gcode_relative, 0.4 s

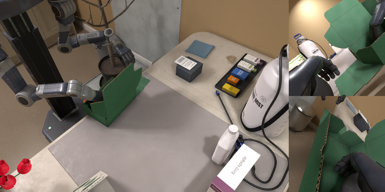R 486 72 768, 17 -2 -99, 23 97 2, 50, tips 15 13 124, 21 79 126, 4 78 125, -13 78 121, -27 80 109. L 373 340 809, 56 -13 -82, -80 18 -57, 47, tips 15 -16 124, 21 -78 125, 4 -78 125, -12 -79 122, -28 -80 109. Base. Camera 1181 -284 1719, -47 44 -76, 73 68 -6

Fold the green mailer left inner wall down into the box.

T1 G91 G1 X-0.9 Y0.5 Z-2.2 A0.0 B0.0 C0.0 S35.3
T1 M100 (thumb) 0.0 1.1 0.0
T1 M100 (index) -0.1 -1.5 0.0
T2 G91 G1 X5.6 Y-3.7 Z-30.2 A-0.3 B-1.9 C0.5 S47.1
